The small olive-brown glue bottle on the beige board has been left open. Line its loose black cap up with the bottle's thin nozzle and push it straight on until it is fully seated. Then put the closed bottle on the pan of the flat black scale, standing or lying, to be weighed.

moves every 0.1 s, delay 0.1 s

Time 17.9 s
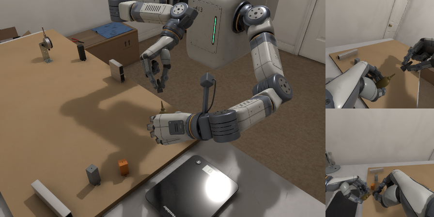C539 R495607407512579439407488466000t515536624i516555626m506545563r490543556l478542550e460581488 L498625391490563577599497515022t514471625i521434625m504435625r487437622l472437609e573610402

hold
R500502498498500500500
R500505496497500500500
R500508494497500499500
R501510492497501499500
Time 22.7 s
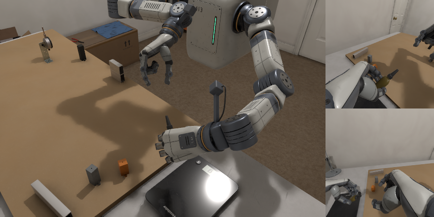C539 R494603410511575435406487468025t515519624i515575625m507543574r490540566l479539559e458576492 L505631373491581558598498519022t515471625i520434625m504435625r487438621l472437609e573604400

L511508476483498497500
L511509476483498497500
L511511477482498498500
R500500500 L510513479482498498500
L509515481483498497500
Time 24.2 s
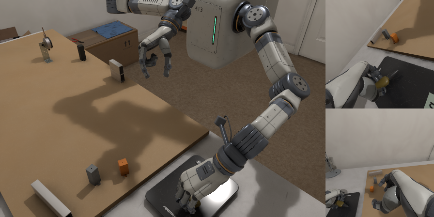C539 R493601412511575435406487468025t515519624i515575625m507543574r490540566l479539559e457575492 L516654349497600500597503525022t515471625i520434625m504435625r487438621l472437609e585610402

hold
L500501500
L500503500
L500505500
L500506500
L500506500
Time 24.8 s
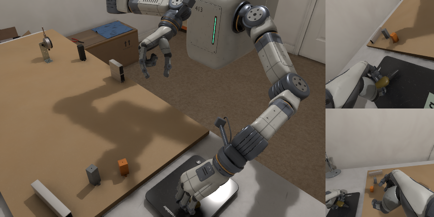C539 R493601412511575435406487468025t515519624i515575625m507543574r490540566l479539559e457576492 L516656349497600500597503525022t515471625i520434625m504435625r487438621l472437609e584610403

L500506500
L500506500
L500506500
L500500500
hold
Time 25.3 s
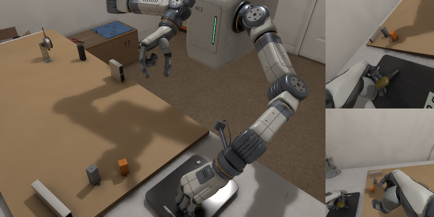C539 R493601412511575435406487468025t515519624i515575625m507543574r490540566l479539559e457575492 L516658349497600500597503525022t515471625i520434625m504435625r487438621l472437609e584611403

hold
hold
hold
hold
Lt498485495i501508498m500504499r501503499
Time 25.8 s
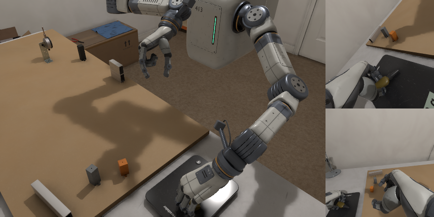C539 R493601412511575435406487468025t515519624i515575625m507543574r490540566l479539559e457576492 L516658349497600500597503525022t514471625i520434625m504435625r487438621l472437609e584611403

Lt499496499i500502500m500501500r500501500
Lt500501500i500499500m500499500r500499500l500499500
Lt500503500i499496500m500497500r500497500l500496500
Lt500504500i499496500m500496500r500496500l500495500
hold
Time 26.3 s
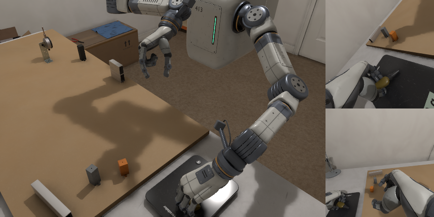C539 R493601412511575435406487468025t515519624i515575625m507543574r490540566l479539559e457575492 L516658349497600500597503525027t515474625i520431625m504432625r487435622l472434609e584611403

Li500501500
Lt500502500i500503500
L500499500t500509500i501496500m500494500r500491500l500489500
L500492501t501523499i501482500m500484500r500479500l500478499
L500482501i501481500m500484500r500480500l500482499
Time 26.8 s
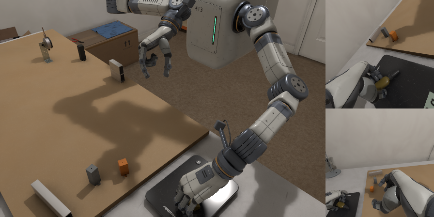C539 R493601412511575435406487468025t515519624i515575625m507543574r490540566l479539559e457576492 L516657349497600500597503525038t514481625i520428625m504427626r487428622l472425610e584610403

L501472503t500512499i501487500m500487499r501487500l501490499
L503465505t500502500l501498500
L505461509i500498500m500497500
L508462513l500499500
L509468516
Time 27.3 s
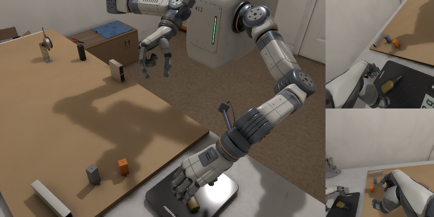C539 R493601412511575435406487468025t515519624i515575625m507543574r490540566l479539559e457576492 L517640352497600499597503526071t515496624i521411625m504410625r488411622l473410609e590604402

L509477516
L507485513
L505491509
L502496505
hold
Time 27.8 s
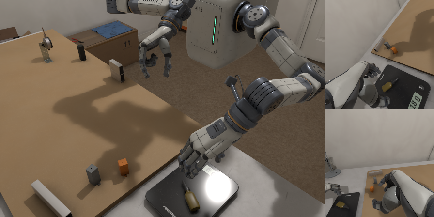C539 R493601412512575435406487468025t515519624i515575625m507543574r490540566l479539559e457576492 L521630359497600499597503526071t515496624i521411625m504410625r488411622l473410609e596601403

hold
hold
hold
hold
hold
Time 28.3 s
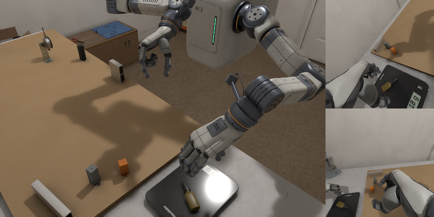C539 R493601412511575435406487468025t515519624i515575625m507543574r490540566l479539559e457575492 L521630359497600500597503526071t515496624i521411625m504410625r488411622l473410609e596601403

hold
hold
hold
hold
hold
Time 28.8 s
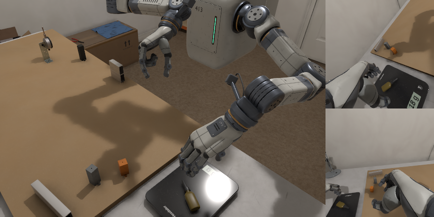C539 R493601412511575435406487468025t515519624i515575625m507543574r490540566l479539559e457575492 L521630359497600500597503526071t515496624i521411625m504410625r488411622l473410609e596601403

done
